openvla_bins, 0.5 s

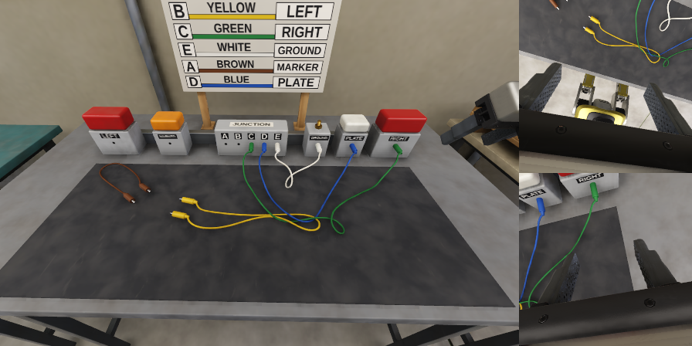R 384 -65 385, 1 29 96, 100 2 -2, 66. L -120 -222 217, 0 76 65, 100 -5 5, 99. Base. Head 0 43. Camera 387, 0 -73 -68

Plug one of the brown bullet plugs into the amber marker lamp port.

128 128 128 128 128 128 152 104 161 168 111 108 104 197 128 128 128 128 128
